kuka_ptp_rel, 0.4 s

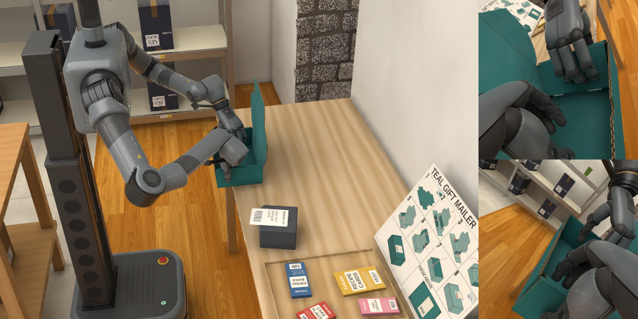R joints 21 56 -44 117 87 -54 -49, 430 -90 848, 0 15 -99, -1 99 15, 43, tips 17 18 123, 26 77 124, 6 78 124, -15 77 121. L joints 17 44 -46 124 37 -62 8, 456 52 872, 0 2 -100, -59 81 1, 30, tips 17 -24 124, 26 -70 125, 6 -70 125, -15 -70 121. Torso joints 699. Base. Camera 320 -1680 2021, 8 81 -57, 99 -12 -3

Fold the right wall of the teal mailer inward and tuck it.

R: PTP_REL {A1 2.74, A2 -0.57, A3 -3.89, A4 0.81, A5 -8.03, A6 -2.85, A7 7.09}
R: GRIP(33.1)
R: SET_thumb({thumb_x 0.0, thumb_y 1.4, thumb_z 0.4})
R: SET_index({index_x -0.4, index_y -3.7, index_z -0.1})
R: SET_middle({middle_x 0.0, middle_y -3.3, middle_z -0.1})
L: PTP_REL {A1 0.74, A2 5.50, A3 5.81, A4 5.79, A5 9.06, A6 -3.01, A7 -2.83}
L: GRIP(35.1)
L: SET_thumb({thumb_x 0.0, thumb_y 2.9, thumb_z -0.6})
L: SET_index({index_x 0.2, index_y -3.8, index_z -0.3})
L: SET_middle({middle_x 0.0, middle_y -3.9, middle_z -0.8})
L: SET_ring({ring_x -0.2, ring_y -3.5, ring_z 0.5})
